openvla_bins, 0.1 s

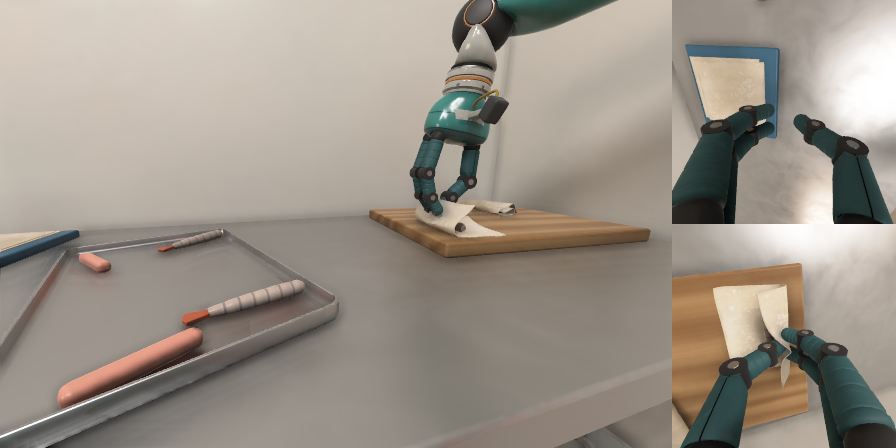R 150 -31 388, -18 97 18, -97 -14 -19, 0, tips 0 -5 147, 12 5 148, -12 6 147. L -423 -20 203, -6 92 40, 29 40 -87, 21, tips 0 20 145, 12 -19 147, -12 -18 147. Base. Head -18 12. Camera 957, 0 -98 -21

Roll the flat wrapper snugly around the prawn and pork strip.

129 128 128 127 126 136 0 128 128 128 128 128 128 128 128 128 128 128 128 128 128 128 42 128 128 128 128 128 128 128 128 128 128 128 128 128 128
